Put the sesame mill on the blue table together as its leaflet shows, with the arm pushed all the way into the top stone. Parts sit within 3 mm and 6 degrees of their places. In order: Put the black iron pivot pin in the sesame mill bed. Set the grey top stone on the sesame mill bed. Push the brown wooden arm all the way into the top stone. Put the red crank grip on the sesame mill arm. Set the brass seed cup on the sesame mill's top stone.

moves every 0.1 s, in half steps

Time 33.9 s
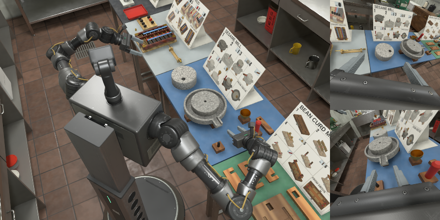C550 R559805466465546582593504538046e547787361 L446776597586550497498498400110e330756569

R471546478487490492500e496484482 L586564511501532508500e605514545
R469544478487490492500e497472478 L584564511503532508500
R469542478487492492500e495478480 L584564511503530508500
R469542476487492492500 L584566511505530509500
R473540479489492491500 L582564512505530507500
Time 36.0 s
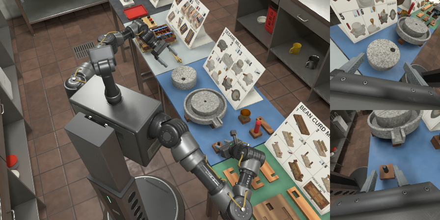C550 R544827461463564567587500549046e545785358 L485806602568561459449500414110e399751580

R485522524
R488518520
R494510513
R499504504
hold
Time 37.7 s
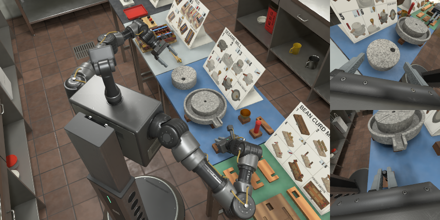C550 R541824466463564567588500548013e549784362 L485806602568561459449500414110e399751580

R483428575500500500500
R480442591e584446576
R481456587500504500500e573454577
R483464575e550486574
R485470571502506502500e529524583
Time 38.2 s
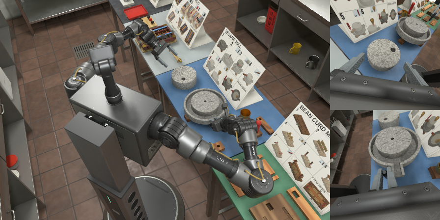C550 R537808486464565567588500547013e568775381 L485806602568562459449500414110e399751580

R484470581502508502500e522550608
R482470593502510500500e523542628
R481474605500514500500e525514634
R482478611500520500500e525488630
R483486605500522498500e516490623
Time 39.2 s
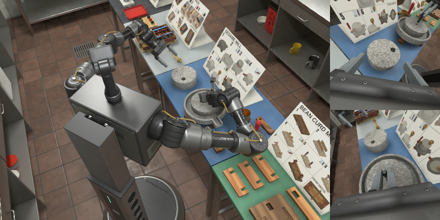C550 R529804528481565574597500525013e573782429 L485806603568561459449500414110e399751580

R500504498
R500502500
hold
R500500500
hold
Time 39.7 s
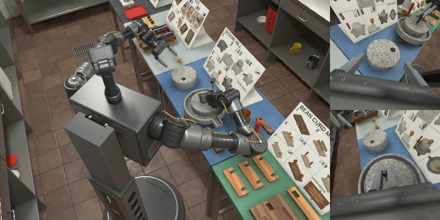C550 R530805528482564574597500524013e573783429 L485806602568561459449500414110e399751580

hold
hold
R498502498
R498508498
R500510498
R500512500
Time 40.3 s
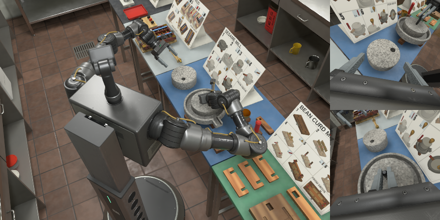C550 R529806528482564574597500524013e573784428 L485806602568561459449500414110e399751580

R500512500
R500512500
R500510500
R498510500
R500510500
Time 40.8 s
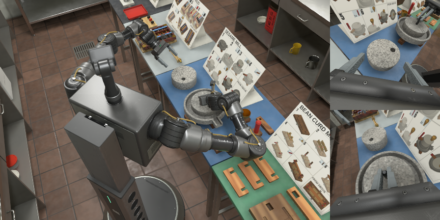C550 R529809528482564574597500524013e572786427 L485806602568561459449500414110e399751580

R500512500
R500512500
R500510500
R500510500
R498510500
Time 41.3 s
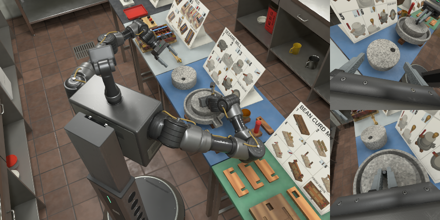C550 R529813528482564574597500524013e571788425 L485806602568561459449500414110e399751580

R498508500
hold
hold
R500502500498500500527 L500504500502500502500
R500498500498500500540 L500508500503500506500
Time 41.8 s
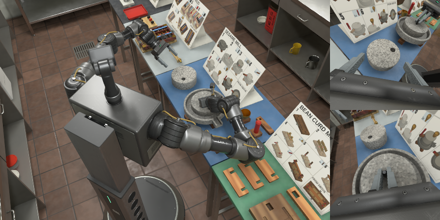C550 R529813528482564574597500524013e570788425 L485806602567562460449500414110e399751580

R498476500500498500540 L500510500505500507500
R497454506498494500540 L502512500505500509500
R487464536494484497540 L502516498507500511500
R475492572487474496540 L500520500508500513500
R473514588485470496540e488470612 L498522502508500513500
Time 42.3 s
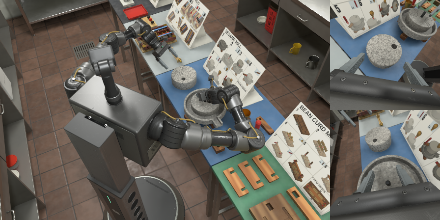C550 R527807535475568569594500534068e571783439 L485810602561570463448500414110e402749579

R475520590485468494540e484466609 L500522502508500513500
R480522583487468492527e481458603 L502520498508500513500
R482522577487468492500e477450600 L502518498508500513500
R488522578489468491500 L500518500508500513500
R488522578489468491500 L500518500508500513500
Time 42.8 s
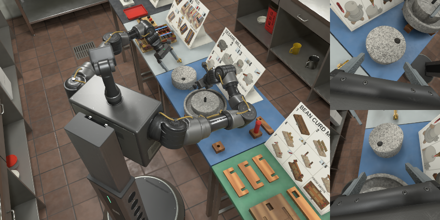C550 R521813558462578550579500561110e565772467 L485816602552579469449500414110e407748578

R490524576489468489500 L500518500508500513500
R491522572491468489500 L500516500507500511500
R493520568493470491500e427426604 L502512498505500509500
R496520559493472491500e412420598 L500510498505500507500
R502514548495478491500e402432587 L500506500503500506500
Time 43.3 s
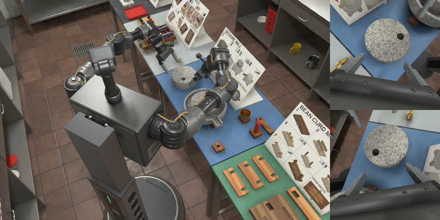C550 R519819576456584530558501581110e546755494 L486820602545585473449500414110e411747576

R501510538497486492500e402456571 L500504498502500504500
R503504526499492494500e429474545 L500502498
R504502512499496496500
L500500500
Re506498497 L502500500
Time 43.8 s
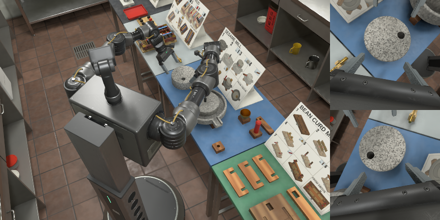C550 R519820582457587525551500586110e530748505 L485820602543586474449500414110e412747576

hold
hold
hold
R496526502497500494500 L502524498503500506500
R494550503495500491500 L506550497505500509500
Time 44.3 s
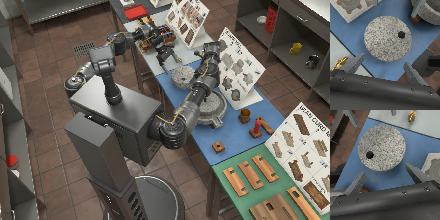C550 R519822582458587525552500586110e529749506 L486822602542587475449500414110e413748576

R493560505494500489500 L508560497506500511500
R493550507495500491500 L508550497505500509500
R485530508497500494500 L513530492505500505500
R481510510 L517512488
R481500510 L519502488
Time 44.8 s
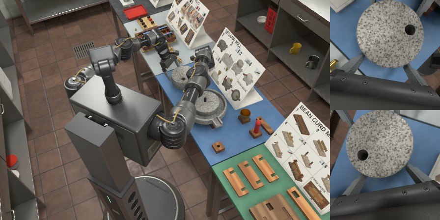C550 R516833584464591521552500586110e519754509 L488833601536591478449500414110e422753571

R478500515 L525500487
R476500515 L526500485
hold
hold
R474488515 L528488484
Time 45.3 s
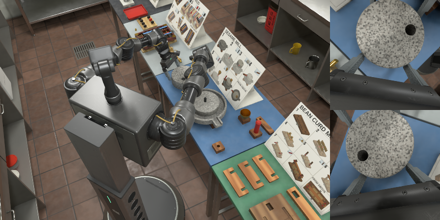C550 R516833584466592520552500586110e517754510 L488833600534592480449500414110e423752570

R472476518e512480498 L530476482
R472458514e520470495 L531456478
R472436506e528462494 L532436470
R475414495507498507500e545450486 L535414457496498488500
R478402485507494509500 L537404445496496488500
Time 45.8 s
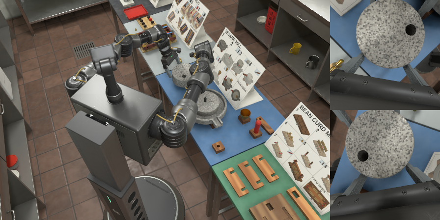C550 R518825583468593518551501586110e524746508 L489826600532593481450499414110e420747573

R485400476507490511500 L542398434496494488500
R490408469507488511500 L547404425496492488500
R493416461507486511500 L550412419496490486500
R494420454507484511500 L551418413496488486500e481478509
R495424448507484511500 L554420404496486486500e490468503
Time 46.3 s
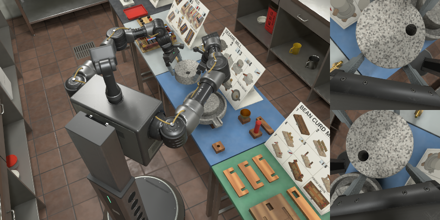C550 R524807571466593515543501590110e542733498 L494808585532593484459499409110e413739576

R497432444507482511500e560462448 L556426400496484484500e500468498
R498442440506480511500e556464446 L557434396496484484500
R500448436506480511500e553466443 L559442396496482484500
R499458434506478511500e551470441 L561450393496482484500e528478484
R499464432506478511500 L561458393498482484500e534478482
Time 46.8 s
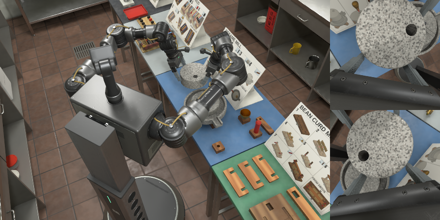C550 R533797554464593510528500596110e556723484 L501798563534593490474499404110e417732574

R497472430504478512500 L561464393498482484500e543486476
R497478428504476512500 L561468393498480484500e553498471
R497484430504476512500e534484447 L561472397498480484500
R495488432504476512500e528482450 L562476401498480482500
R490488437502478512500 L559478412498482482500e551482461
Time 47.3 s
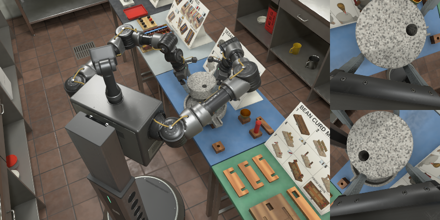C550 R542796535464593504512500599110e566718469 L510797539535594496490500400110e430731566

R485488447502482514500 L555476424500486482500e542474464
R477488463502484514500 L547474445500488482500e531480472
R472488473 L541474460500492482500e522494481
R466486486500490512500 L535474477500494482500
L533476488
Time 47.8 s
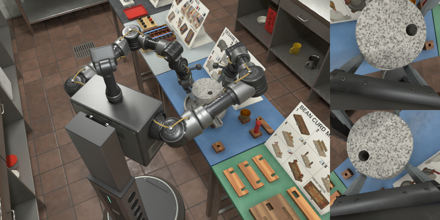C550 R547796526463593502504500600110e569717462 L514797527535594499498500400110e439727559

R460488499
L529476494
hold
hold
R461490497502496516500 L525474493502500484500
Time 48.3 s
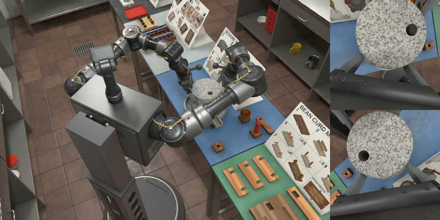C550 R547796525463593501504500600110e569717462 L514798526535594499498499400110e439727558

R463492497502496518500 L521476493502500486500
R463492495502496518500 L521478493500500488500
R465492494502498518500 L523480493501502490500
R465492496502498518500 L523480493501502490500
R463494497502496516500 L523482493501500490500e503486494
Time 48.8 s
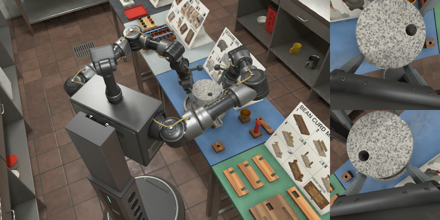C550 R547798524458591503506500600110e571720460 L514798526531595499496500400110e440726557

R464496499 L524488495e499484496
R464500501 L524494495e496490501
R464502501 L524496495
R466500500 L524494495
R466494500 L526488495
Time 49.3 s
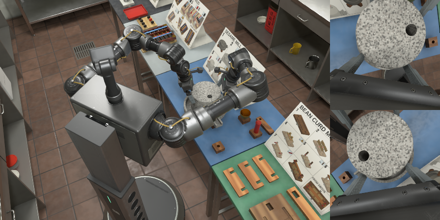C550 R546802524457590503506500600110e572722460 L514802526530595499496500400110e441725556

hold
hold
hold
R468494500 L520488495
R470506502 L518500496
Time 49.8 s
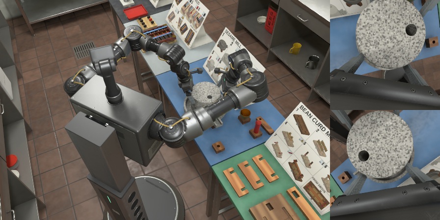C550 R546804524457590503506500600110e572723460 L514803526531595499496500400110e441726557

R472510502 L518504498
R472504502 L520500497
R472500500 L520496495
R471504498 L519494493
L519494493
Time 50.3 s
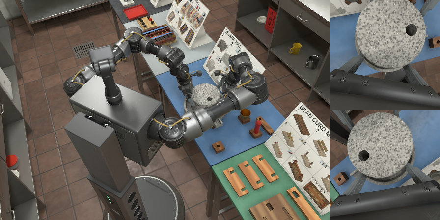C550 R546807524456590504506498600110e572726460 L514807526532595500496502400110e441729557

L520492495
hold
hold
R490502499 L507492495
R504498499 L496492497
R516478498 L486486498
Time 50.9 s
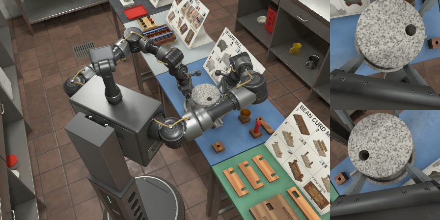C550 R547807525454589503504499600110e572726461 L513806526535594500497501400110e439730558

R526454495498500502460 L478480499
R541446489500510498460 L478458501
R554458483499520494460 L476440505499500496500
R564484478499528490460 L472434518499500492500
R563508476496532488470 L466442533498502488500
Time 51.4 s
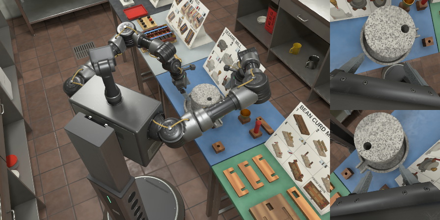C550 R557798522456590507514499599075e574721455 L508797526538592499497500400110e432723563

R563522476496536486500 L462452549500502482500
R563524476496536486500 L457460558499502478500
R563526476494534487500 L455466558497504478500
R563526474494534489500 L457466558497504478500
R563528476494534489500 L457466558499504478500
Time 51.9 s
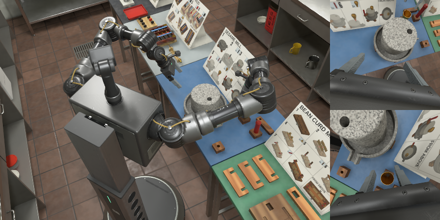C550 R576804515472595515547500588053e578724445 L496784541556583497494500400110e407724576

R565528475493536489500 L457466558499502478500
R563532476491536489500 L457466558497502478500
R561534476491534489500 L457466558497504478500
R560538478491534489500 L457466558497504478500e392522510
R560542480491534491500 L457466556497502476500
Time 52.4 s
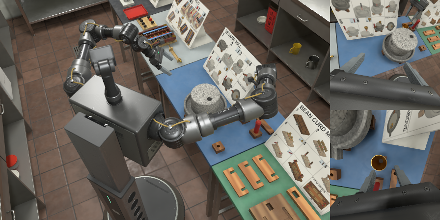C550 R593813508486598515573500568053e579729443 L485775557571570494492500400110e378730582

R558546482491534491500 L460468552497502478500
R555546485491532491500 L464472547498502482500
R545540488493526493500 L473478538498502486500
R529528492496518497500 L483486524499502490500
R516514496 L491492511
